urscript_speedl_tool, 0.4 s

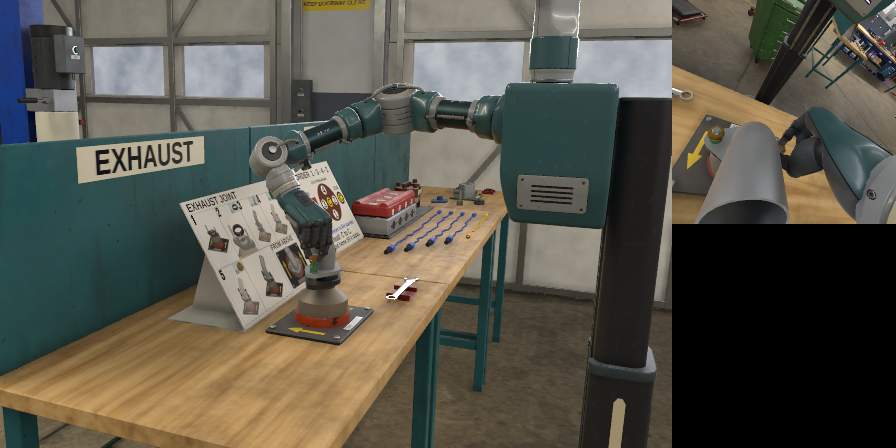R -40 323 1262, 2 100 10, 83 4 -56, 3, tips 15 34 124, 16 61 124, 7 44 64, -10 41 57, -22 41 52. Base. Camera 491, 0 20 98, 100 -2 0

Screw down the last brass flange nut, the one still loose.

speedl(in_tool([0.000, 0.000, 0.000, 0.01, 0.01, -0.03]), a=5)
rq_move(255)
set_thumb([-0.007, -0.038, 0.014])
set_index([-0.004, 0.029, 0.012])
set_middle([0.000, 0.003, -0.003])
set_ring([0.000, 0.000, 0.000])
set_little([0.000, 0.000, 0.000])
set_base([0.000, 0.000, 0.000])
